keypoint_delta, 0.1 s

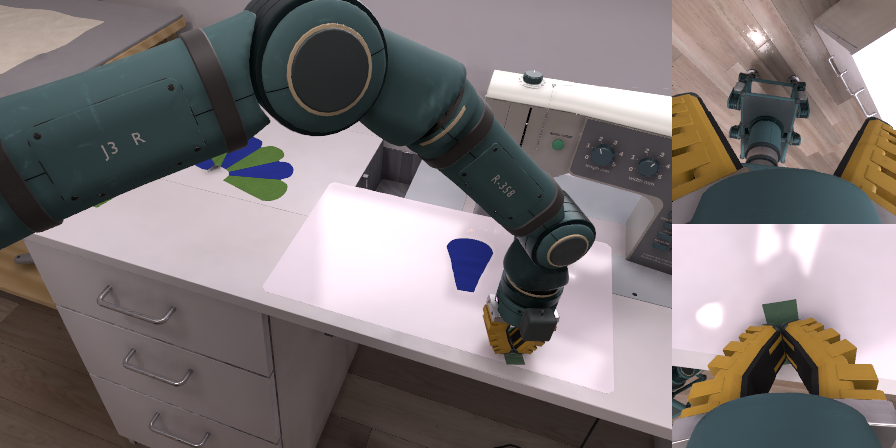R 237 575 441, 0 100 0, 100 0 -1, 0. L -695 274 613, 0 100 0, 91 0 41, 87. Camera 587, 1 65 76, 100 -1 0

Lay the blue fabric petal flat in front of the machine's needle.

R498502501501500503500500497 L500500500504500502496500499
